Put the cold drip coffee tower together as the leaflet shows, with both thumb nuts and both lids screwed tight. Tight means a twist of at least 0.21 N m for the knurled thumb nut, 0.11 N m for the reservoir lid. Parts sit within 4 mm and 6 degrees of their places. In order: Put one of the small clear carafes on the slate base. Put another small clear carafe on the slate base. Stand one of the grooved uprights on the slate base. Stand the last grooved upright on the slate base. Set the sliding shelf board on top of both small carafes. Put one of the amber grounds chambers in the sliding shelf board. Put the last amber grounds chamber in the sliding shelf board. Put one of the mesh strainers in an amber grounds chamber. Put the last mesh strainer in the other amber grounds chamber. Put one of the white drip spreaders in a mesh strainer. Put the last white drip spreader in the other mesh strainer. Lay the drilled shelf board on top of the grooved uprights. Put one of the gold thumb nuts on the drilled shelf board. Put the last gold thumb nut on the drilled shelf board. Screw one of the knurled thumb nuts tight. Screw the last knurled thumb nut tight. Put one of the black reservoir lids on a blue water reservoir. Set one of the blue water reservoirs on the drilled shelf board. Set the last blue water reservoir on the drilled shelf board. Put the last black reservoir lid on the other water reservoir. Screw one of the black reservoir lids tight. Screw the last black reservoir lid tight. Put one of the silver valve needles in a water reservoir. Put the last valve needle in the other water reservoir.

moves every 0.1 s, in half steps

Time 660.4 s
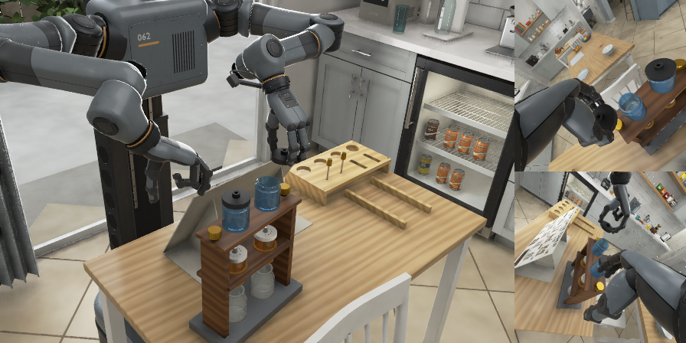C531 R464638462500600500590500543075t517501624i528592625m506592625r487540567e365578487 L518637503499600500437499578051t517489624i527421625m506421624r487458557e549596602

L486500473500470500500
L484502474500470500500
L483506476499470498500
L481506477499470498500
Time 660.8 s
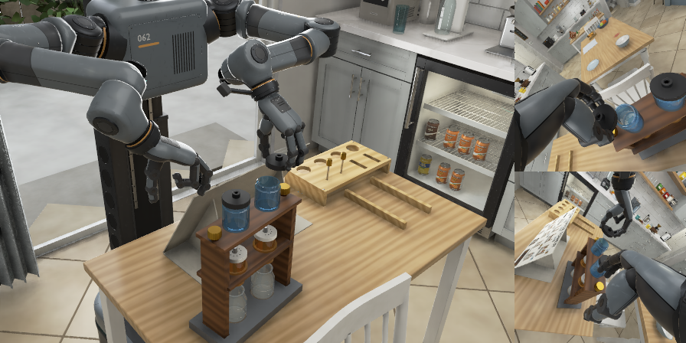C531 R464637462500600500590500543075t517501624i528592625m506592625r487540567e365578487 L515638498499600500421499561051t517489624i527421625m506421624r487458557e545597590

L482506479500470500500
L483504481500474500500
L485504482500478500500
L486506486500482500500
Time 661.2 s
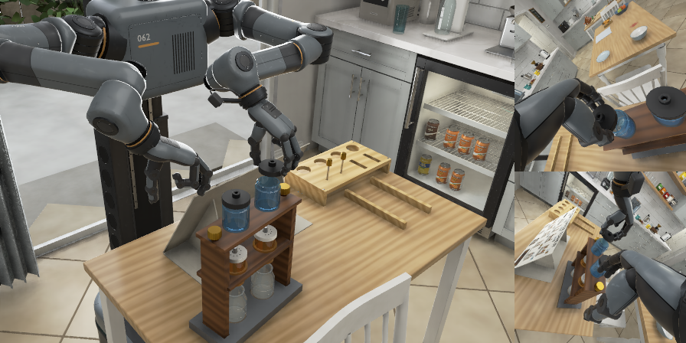C531 R464638462500600500590500543075t517501624i528592625m506592625r487540567e365578487 L511639493499600500410499545051t517489624i527421625m506421624r487458557e539599581

L490510489500486500500m500508499r500499499
L494514494499490498500
L497514499
L498512501
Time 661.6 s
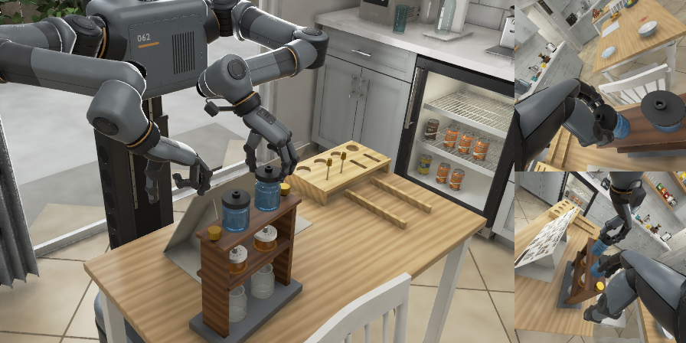C531 R464638462500600500590500543075t517501624i528592625m506592625r487540567e365578487 L510642491500600500407500537051t517489624i527421625m506421625r486457556e536600577

hold
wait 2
L500500500
L500502500
L501506502
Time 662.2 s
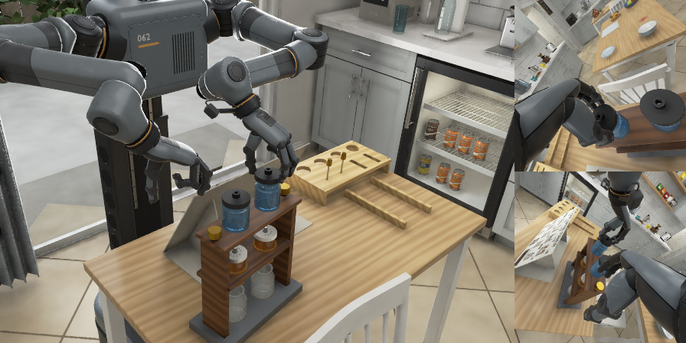C531 R464638462500600500590500543075t517501624i528592625m506592625r487540567e365578487 L509643491500600500407500538051t517489624i527421625m506421625r486457556e536601577

L501506502501500502500
L502506499
L502506499
L501508502
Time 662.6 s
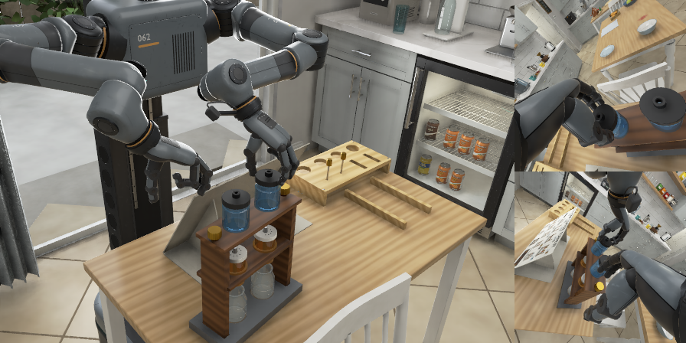C531 R464638462500600500590500543075t517501624i528592625m506592625r487540567e365578487 L510644491499600500407499538051t517489624i527421625m506421625r486457556e536601578

L501508502
L502506499
L500506500
L501508502
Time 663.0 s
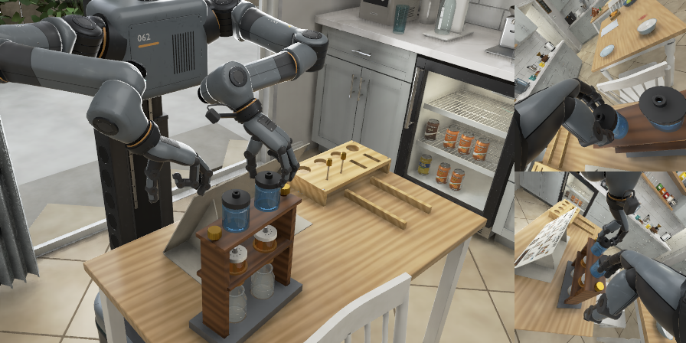C531 R464637462500600500590500543075t517501624i528592625m506592625r487540567e365578487 L510645491499600500407499538051t517489624i527421625m506421625r486457556e536602578

L500500500
hold
hold
L501500502
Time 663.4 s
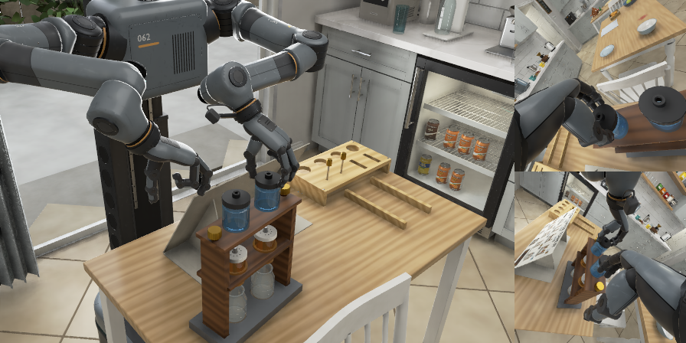C531 R464638462500600500590500543075t517501624i528592625m506592625r487540567e365578487 L510645491499600500407499538051t517489624i527421625m506421625r486457556e536602578

hold
hold
L500500500500502500500
L500502500500516500500
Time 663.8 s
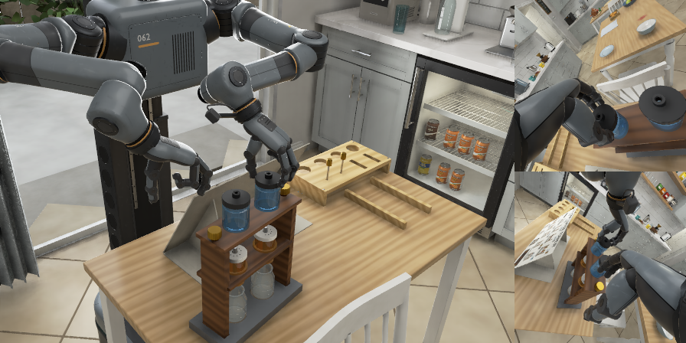C531 R464638462500600500590500543075t517501624i528592625m506592625r487540567e365578487 L510645491499600500408499539051t517489624i527421625m506421625r486457556e536602578

L501502502500530500500
L501502502500538500500
L501504502500542500500
L501504502500542500500
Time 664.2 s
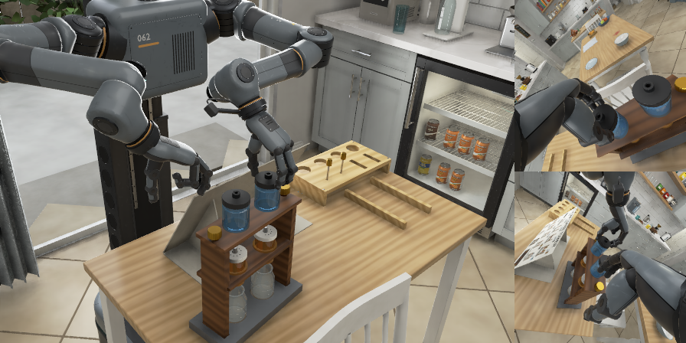C531 R464637462500600500590500543075t517501624i528592625m506592625r487540567e365578487 L510646491500600500423500564051t517489624i527421625m506421625r486457556e540601583

L501502502501540502500
L500504500501540502500
L502504499500542500500
L501502502500542500500
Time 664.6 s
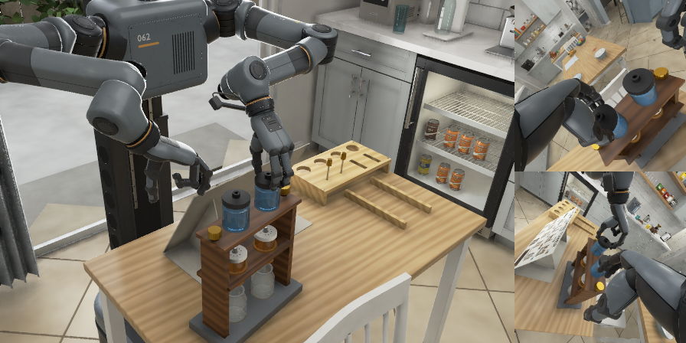C531 R464637462500600500590500543075t517501624i528592625m506592625r487540567e365578487 L510646491500600500446500584051t517489624i527421625m506421625r486457556e544601589

L501504502501542502500
L503504501501542502500
L501504502501540502500
L501504502501540502500
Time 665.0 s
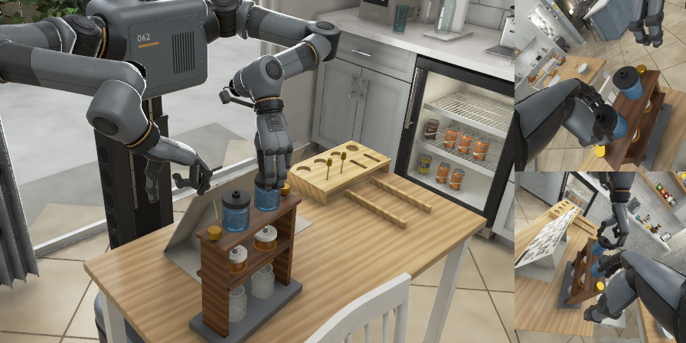C531 R464637462500600500590500543075t517501624i528592625m506592625r487540567e365578487 L510646491500600501474499597051t517489624i527421625m506421625r486457556e546600595

L503504501500540500500
L501504502500540500500
L501504502501542502500
L503504501501542502500
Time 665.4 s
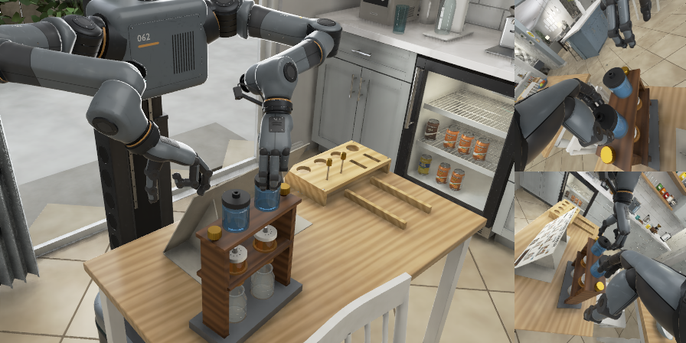C531 R464637462500600500590500543075t517501624i528592625m506592625r487540567e365578487 L510646492500600500505500600051t517489624i527421625m506421625r486457556e548599599

L503504501501540502500
L503504501502540499500
L501504502502542499500
L501504502501542502500
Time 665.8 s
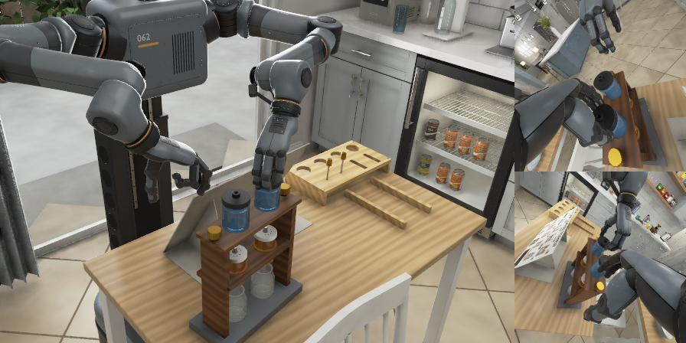C531 R464637462500600500590500543075t517501624i528592625m506592625r487540567e365578487 L510646492501600500535500594051t517489624i527421625m506421625r486457556e548598599

L503502501501540502500
L503504501502540499500
L503504501502540499500
L501504502501542502500
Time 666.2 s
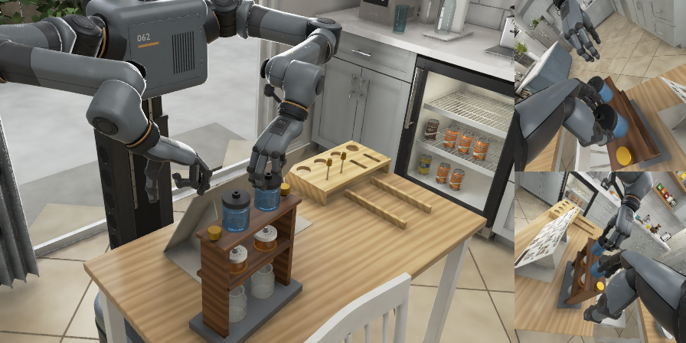C531 R464637462500600500590500543075t517501624i528592625m506592625r487540567e365578487 L510646492500600500561500579051t517489624i527421625m506421625r486457556e547598596

L503504501501542502500
L503504501502542499500
L501504502502540499500
L500504500502540499500
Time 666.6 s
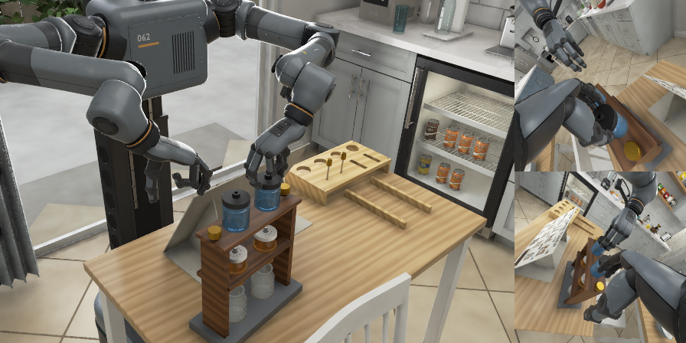C531 R464637462500600500590500543075t517501624i528592625m506592625r487540567e365578487 L510646492500600500582500557051t517489624i527421625m506421625r486457556e545600591

L501504502502542499500
L503502501502542499500
L502504499502542499500
L503504501500542500500
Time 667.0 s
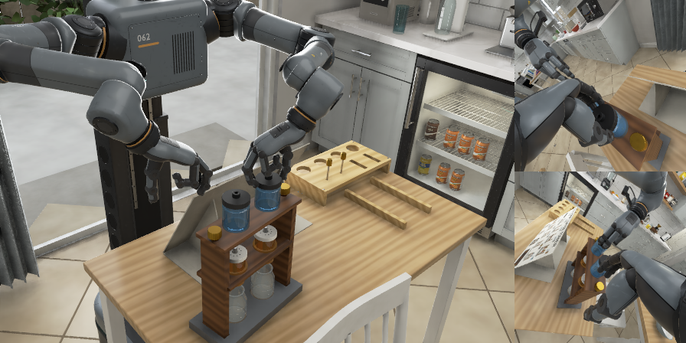C531 R464637462500600500590500543075t517501624i528592625m506592625r487540567e365578487 L510646492501600500596500529051t517489624i527421625m506421625r486457556e541601584

L501502502500540500500
L500502500502540499500
L500504500502542499500
L500504500502542499500
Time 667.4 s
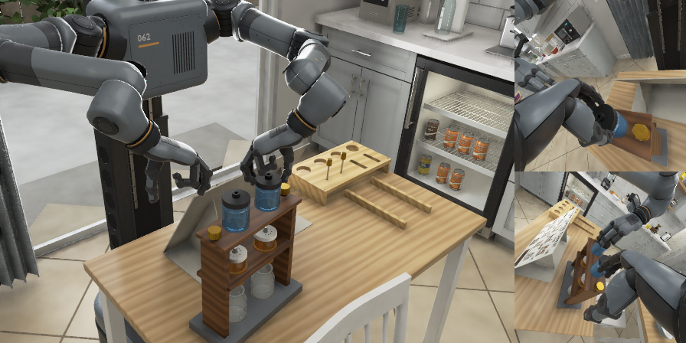C531 R464637462500600500590500543075t517501624i528592625m506592625r487540567e365578487 L510646492500600499600500499051t517489624i527421625m506421625r486457556e535601577

L500502500502540499500
L500502500502540499500
L501502502502542499500
L500504500500542500500
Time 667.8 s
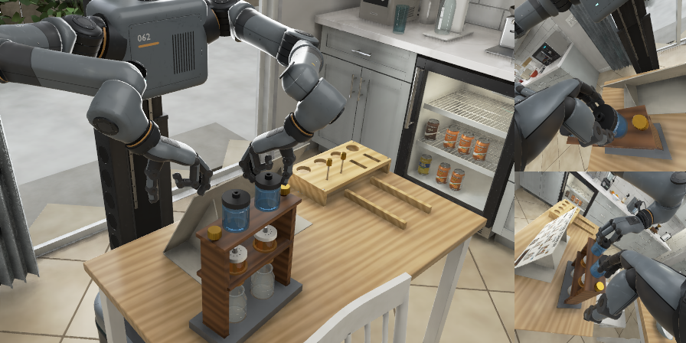C531 R464637462500600500590500543075t517501624i528592625m506592625r487540567e365578487 L510646492500600500595500469051t517489624i527421625m506421625r486457556e528599569

L500502500499540498500
L500502500501526497500
hold
Lt500484498i500509499
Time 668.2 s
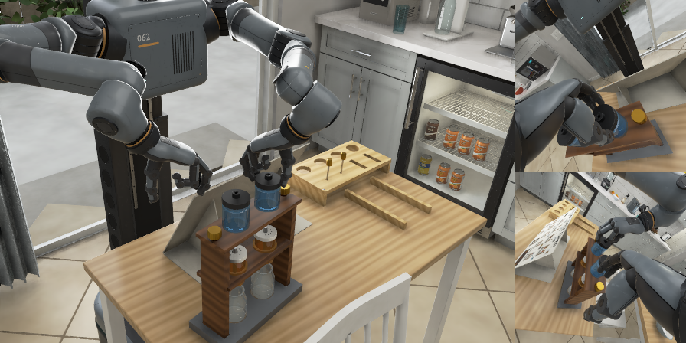C531 R464637462500600500590500543075t517501624i528592625m506592625r487540567e365578487 L510646491500600500589500455051t517489624i527421625m506421625r486457556e523598564

L501502502500500500500
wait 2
Lt501487499i500507499m500507498
Lt500495500i500502500m500503500
Lt500501500i500499500m500499500
Lt500501500i500499500
Lt500501500i500498500m500498500
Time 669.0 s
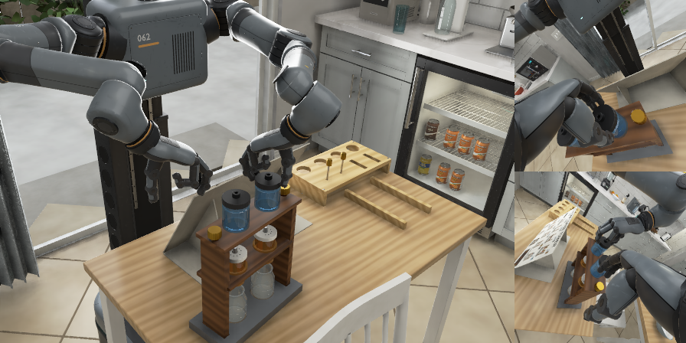C531 R464637462500600500590500543075t517501624i528592625m506592625r487540567e365578487 L510646492500600500589500455055t516491623i527419625m506419625r486457556e523598564

L500502500t500502500i500498500m500498500
Lt500505500i501494500m500494500r500500501
Lt501509500i501490500m500489500r500501505
Lt501506500m500491500r500503506
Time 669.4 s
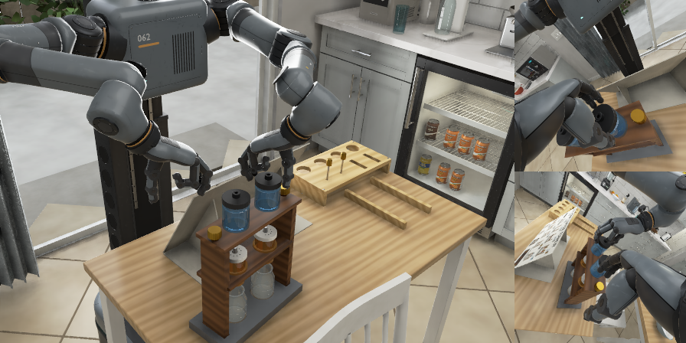C531 R464638462500600500590500543075t517501624i528592625m506592625r487540567e365578487 L510646491500600500589500455070t516497624i527411625m506411625r487458559e523598564

Lt501502500r500502507
Lm500499500r500501505
L500502500500490500500r500500504
L499502498500478500500
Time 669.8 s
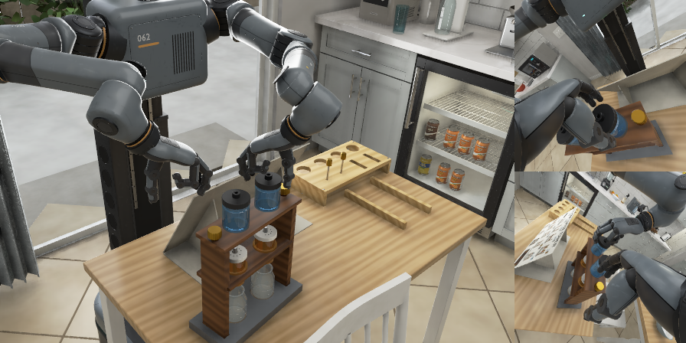C531 R464638462500600500590500543075t517501624i528592625m506592625r487540567e365578487 L510647491501600500591500459073t517498624i528409625m506408625r487460566e524598565

L500502500500462500500
L500502500500448500500r500500501
L501500502500440500500e550514552
L500498500500440500500
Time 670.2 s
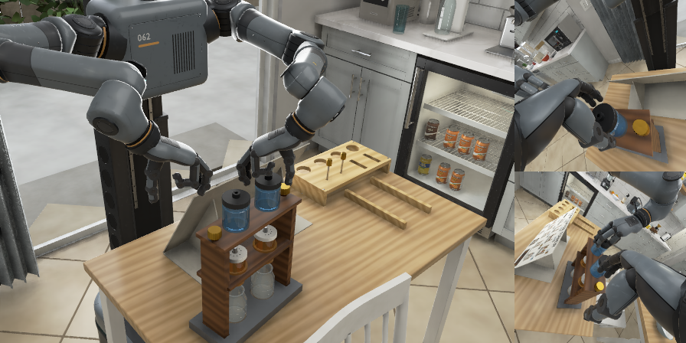C531 R464637462500600500590500543075t517501624i528592625m506592625r487540567e365578487 L510647491501600501600499497073t517498624i528409625m506408625r487460567e532601573

L500500500499442503500
L500500500499440503500e541508556
L500500500498440501500
L498500501500442500500
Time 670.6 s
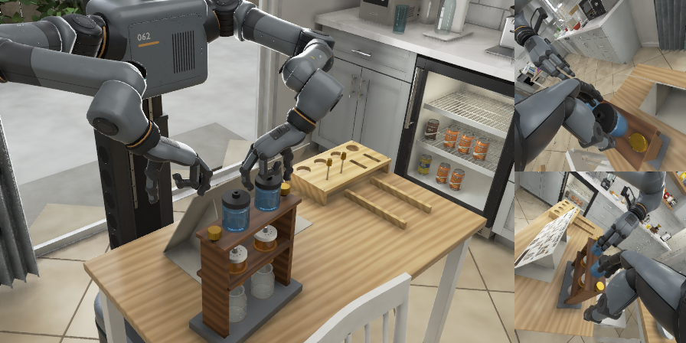C531 R464638462500600500590500543075t517501624i528592625m506592625r487540567e365578486 L510647491501600500592499540073t517498624i528409625m506408625r487460567e540603584

L498500501500440500500
L500500500500440500500e525492546
L498500501498442501500
L498500501498442501500
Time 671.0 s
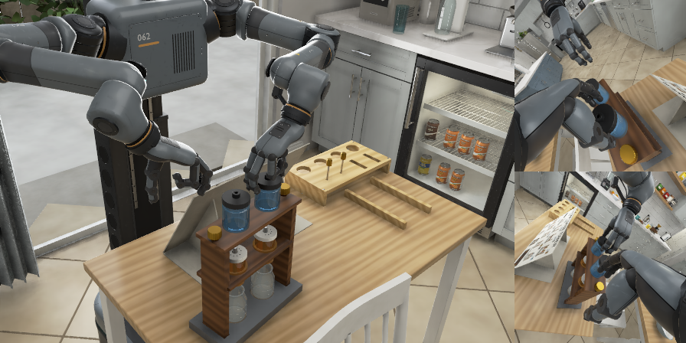C531 R464638462500600500590500543075t517501624i528592625m506592625r487540567e365578487 L510647491501600500566499575073t517498624i528409625m506408625r487460567e546602594

L498502501500442500500
L500500500500440500500
L500500500500440500500
L499500498500440500500
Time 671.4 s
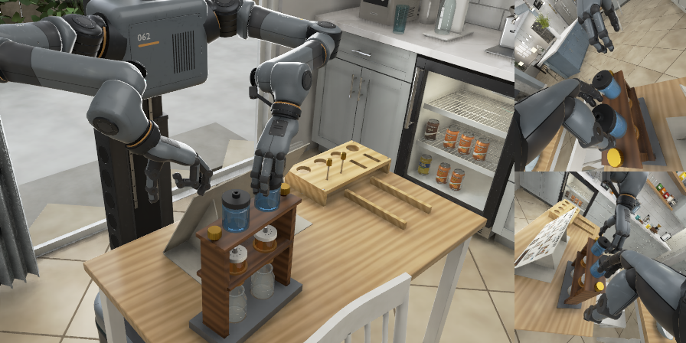C531 R464637462500600500590500543075t517501624i528592625m506592625r487540567e365578487 L510647491500600501527499596073t517498624i528409625m506408625r487460567e548601598

L499500498498440501500
L499500498498440501500
L500500500500440500500e495506485
L500500500500440500500
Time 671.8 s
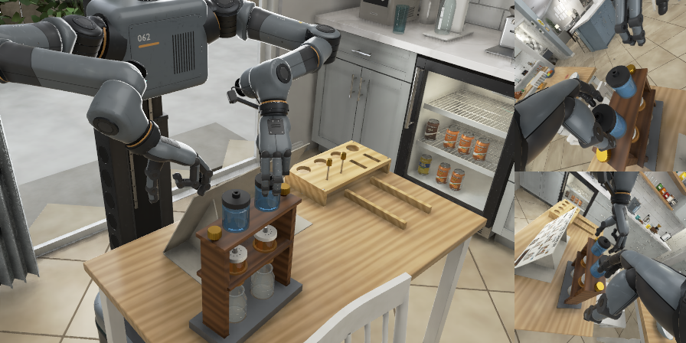C531 R464638462500600500590500543075t517501624i528592625m506592625r487540567e365578487 L509647491500600500482499598073t517498624i528409625m506408625r487460567e547603597

L500498500500440500500
L500498500500440500500
L500500500502440499500
L500500500502442499500
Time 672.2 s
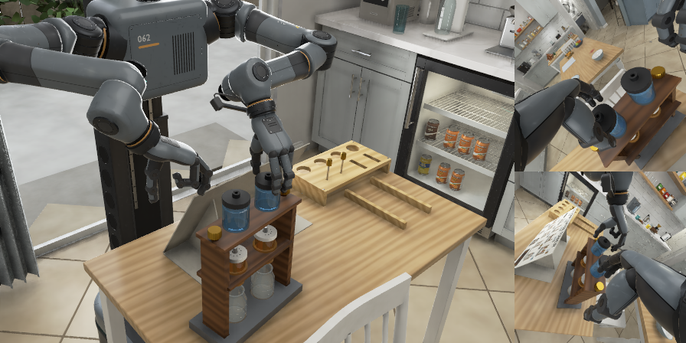C531 R464637462500600500590500543075t517501624i528592625m506592625r487540567e365579487 L509647491499600500441499581073t517498624i528409625m506408625r487460567e544605590

L500500500500442500500
L500500500500440500500e471502455
L502500499502440499500
L500500500502444499500
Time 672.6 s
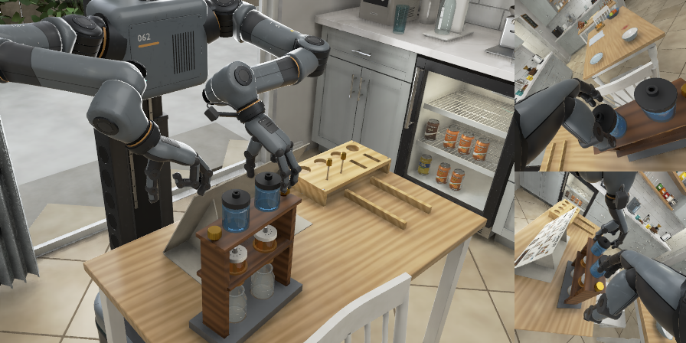C531 R464638462500600500590500543075t517501624i528592625m506592625r487540567e365578487 L510647491499600500412499548073t517498624i528409625m506408625r487460567e538607581

L498502501502464499500
L500500500500486500500
hold
hold
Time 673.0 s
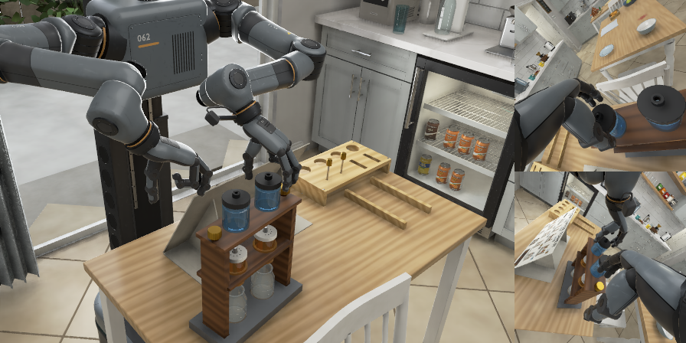C531 R464638462500600500590500543075t517501624i528592625m506592625r487540567e365578487 L509647491499600500407499538073t517498624i528409625m506408625r487460567e535608578

hold
hold
Lt500495500i499505500m500505500
hold
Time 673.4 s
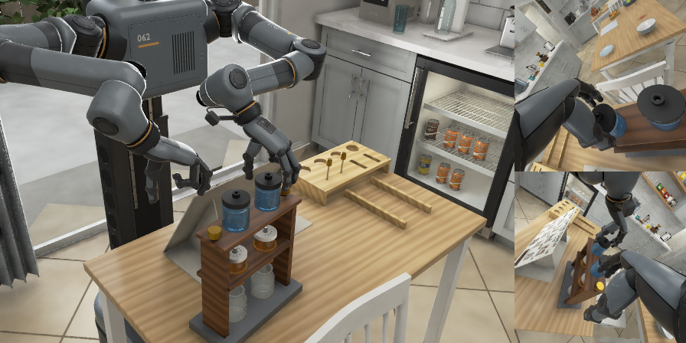C531 R464638462500600500590500543075t517501624i528592625m506592625r487540567e365578487 L509647491499600500407499538068t517496624i527411625m506411625r487460567e535608578

Lt500495500i500505500m500505500
Lt500495500i500505500m500505500
Lt500495500i500505500m500505500
Lt500495500i500505500m500505500
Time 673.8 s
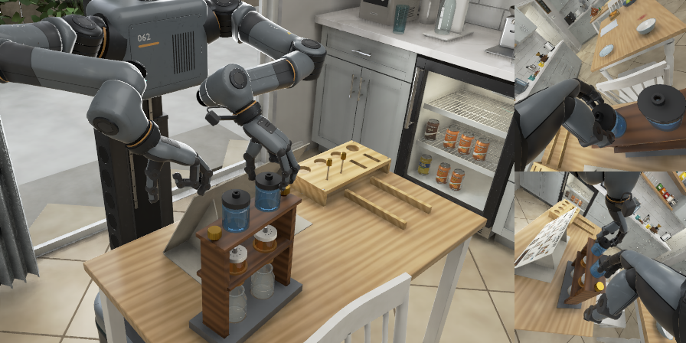C531 R464637462500600500590500543075t517501624i528592625m506592625r487540567e365578487 L510647491499600500407499538056t517490624i527417625m506417625r487460567e535608578

Lt500496500i500505500m500505500
L500502500t499500500i500501500m500501500
Lt500493500i500503500m500503499r500500499
L498504501t501485499i500506500m500506499r500500497
L498506501t501480498i499508499m500508498
Lm500509498r500500497
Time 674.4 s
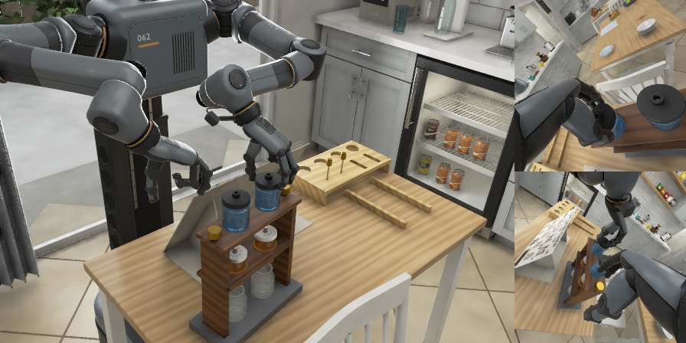C531 R464637462500600500590500543075t517501624i528592625m506592625r487540567e365578487 L509647491499600500407499538053t517488624i527419625m506418625r487460564e535608578

Lt501481498i499510499m500511498r500500497
Lr500500497
L500504500502508499500m500510498r500500497
L500506500502524499500r500500497
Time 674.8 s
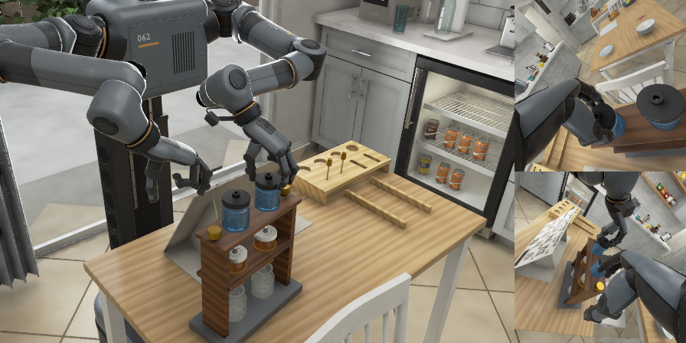C531 R464638462500600500590500543075t517501624i528592625m506592625r487540567e365578487 L509647491499600500408499540052t517488624i527420625m506419624r487459561e535608578

L501504502500536500500
L501504502500542500500r500499497
L500506500500542500500
L500504500500542500500
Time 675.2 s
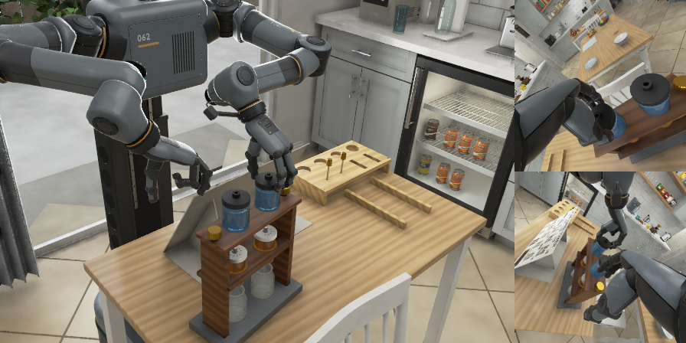C531 R464637462500600500590500543075t517501624i528592625m506592625r487540567e365578487 L509647491500600500423500564052t516488624i527420625m506419624r487459557e539607584

L501504502500542500500t502480497r500499499
L500506500501542502500
L500504500501542502500
L501504502500542500500
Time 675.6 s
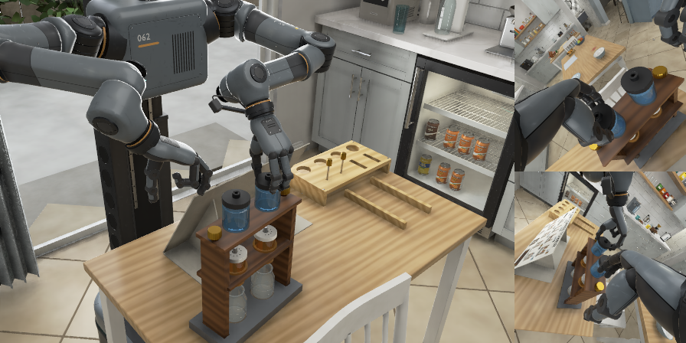C531 R464637462500600500590500543075t517501624i528592625m506592625r487540567e365578487 L509647491500600501446499584052t517488624i527420625m506419624r486458556e543606590

L500506500498542501500
L500504500500542500500
L501504502501542502500
L500506500501542502500
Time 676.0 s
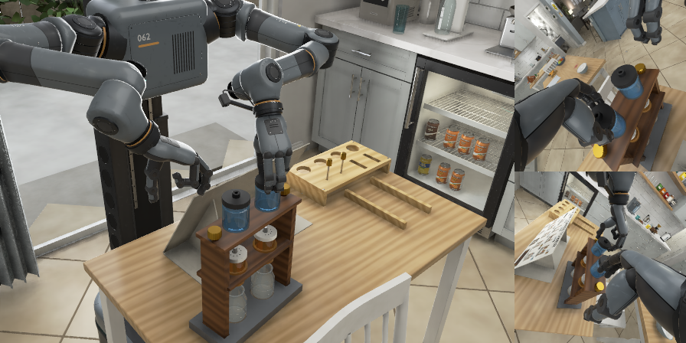C531 R464637462500600500590500543075t517501624i528592625m506592625r487540567e365578487 L509647491500600501474499597052t517488624i527420625m506419624r486458556e546605595

L500506500500540500500
L501504502500540500500
L500504500501542502500
L500504500501542502500
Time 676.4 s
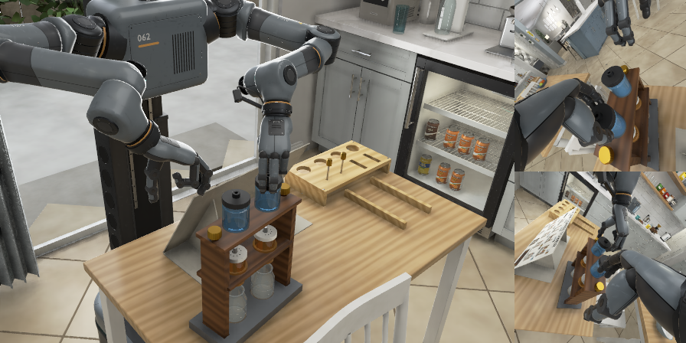C531 R464637462500600500590500543075t517501624i528592625m506592625r487540567e365578487 L509647491500600501504499600052t517488623i527420625m506419624r486458556e547604598

L500504500500542500500
L500506500500542500500
L501504502500542500500
L500504500501540502500
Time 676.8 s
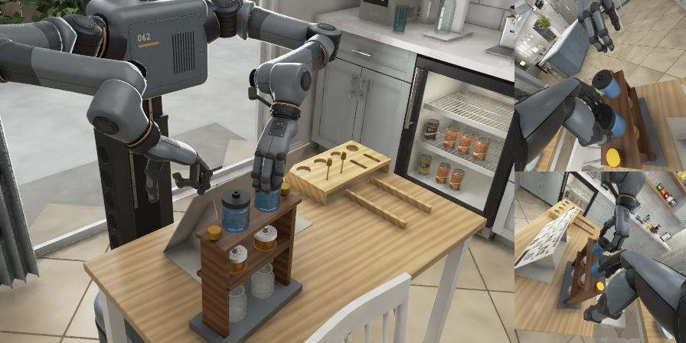C531 R464637462500600500590500543075t517501624i528592625m506592625r487540567e365578487 L510647492501600500535499594052t517488623i527420625m506419624r486458556e547602598

L500504500501542502500
L500506500500542500500
L500504500500542500500
L500504500500542500500
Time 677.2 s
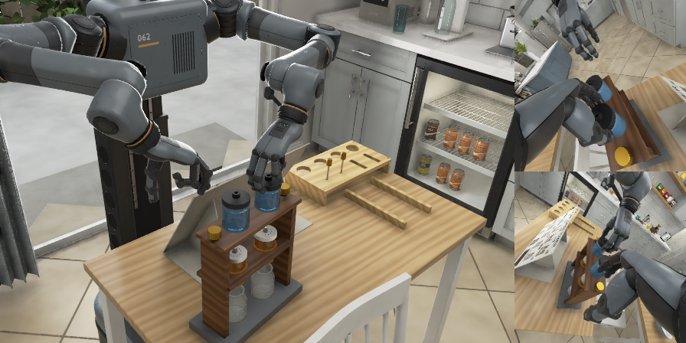C531 R464637462500600500590500543075t517501624i528592625m506592625r487540567e365578487 L510647492500600500561500579052t517488623i527420625m506419624r486458556e546602596

L500504500500542500500
L500504500502542499500
L498504501503542501500
L498504501501540502500
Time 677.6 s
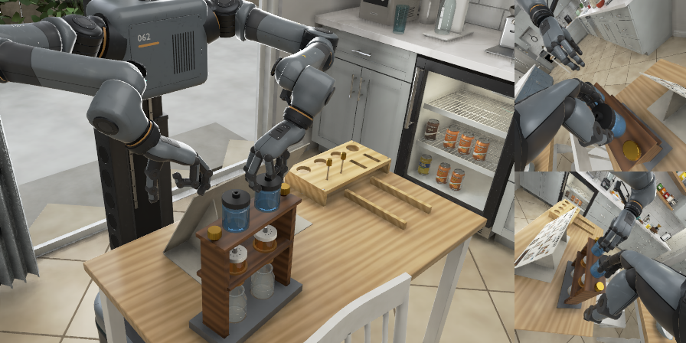C531 R464637462500600500590500543075t517501624i528592625m506592625r487540567e365578487 L510648492501600500582499557052t517488623i527420625m506419624r486458556e544603590

L500504500500542500500
L500504500500542500500
L498504501500542500500
L498504501500542500500
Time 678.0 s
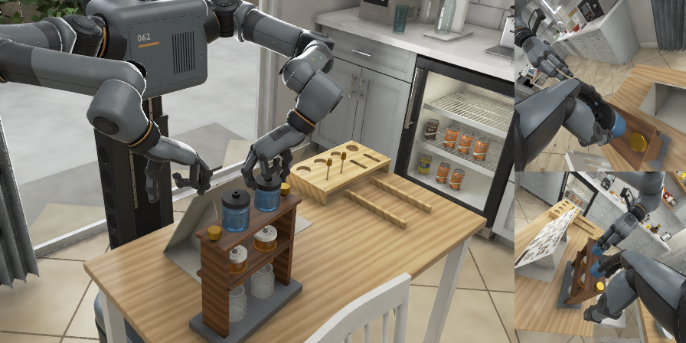C531 R464637462500600500590500543075t517501624i528592625m506592625r487540567e365578487 L510648492500600500596500529051t517488623i527420625m506419624r486458556e540604583

L500504500502542499500
L500504500502542499500
L498504501500542500500
L498504501500542500500
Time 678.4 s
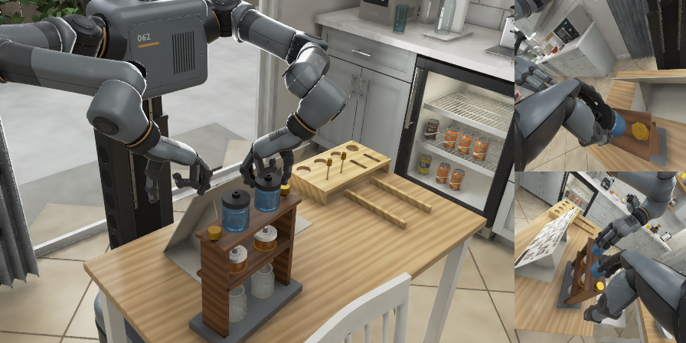C531 R464637462500600500590500543075t517501624i528592625m506592625r487540567e365578487 L510648492500600500600500499051t517488623i527420625m506419624r486458556e534603575

L498504501502542499500
L498504501502542499500
L500504500500542500500
L500504500500542500500
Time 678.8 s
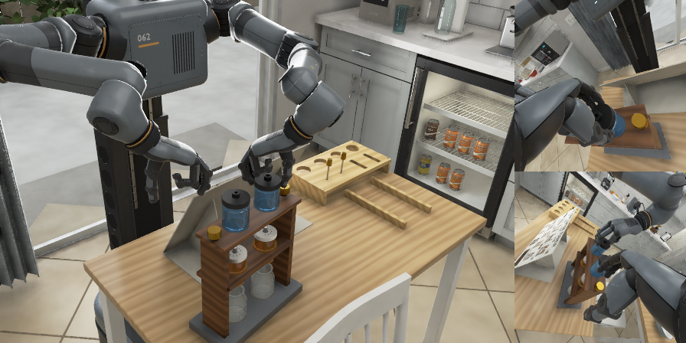C531 R464637462500600500590500543075t517501624i528592625m506592625r487540567e365578487 L510648491500600500595500469051t517488623i527420625m506419624r486458556e527600568

L498504501500534500500
L498504501502518499500
hold
hold
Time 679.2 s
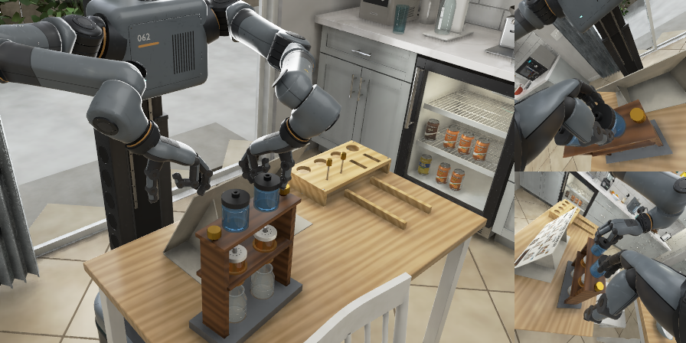C531 R464637462500600500590500543075t517501624i528592625m506592625r487540567e365578487 L510648491500600500589500454051t517488623i527420625m506419624r486458556e522599564

L500500500t502484498i500507499m500507499
Lt501494500i500503500m500503500
Lt500501500i500499500m500499500
Lt500501500i500499500m500499500
Lt500501500i500498500m500498500
